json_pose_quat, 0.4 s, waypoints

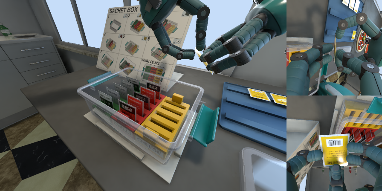R 453 -44 138, 10 67 -73, -99 14 0, 38, tips 0 -27 129, 12 28 130, -12 28 130. L 454 -19 163, -10 -72 -68, -10 -68 73, 6, tips 0 12 145, 12 -11 147, -12 -11 146. Base. Head 15 35. Camera 193 23 210, 79 21 -58, 26 -97 0
{"right": {"position": [0.453, -0.044, 0.138], "rotation": [0.276, -0.610, 0.703, 0.240], "gripper": 0.038, "thumb": [0.000, -0.027, 0.129], "index": [0.012, 0.028, 0.130], "middle": [-0.012, 0.028, 0.130]}, "left": {"position": [0.454, -0.019, 0.163], "rotation": [0.397, 0.915, -0.068, -0.027], "gripper": 0.006, "thumb": [0.000, 0.012, 0.145], "index": [0.012, -0.011, 0.147], "middle": [-0.012, -0.011, 0.146]}, "base": [0.000, 0.000, 0.000], "head": [0.264, 0.618]}

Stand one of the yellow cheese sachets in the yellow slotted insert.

{"right": {"gripper": 0.035, "thumb": [0.000, -0.026, 0.128], "index": [0.012, 0.026, 0.129], "middle": [-0.012, 0.026, 0.129]}, "left": {"gripper": 0.000, "thumb": [0.000, 0.005, 0.144], "index": [0.012, -0.006, 0.145], "middle": [-0.012, -0.006, 0.145]}, "head": [0.265, 0.615]}
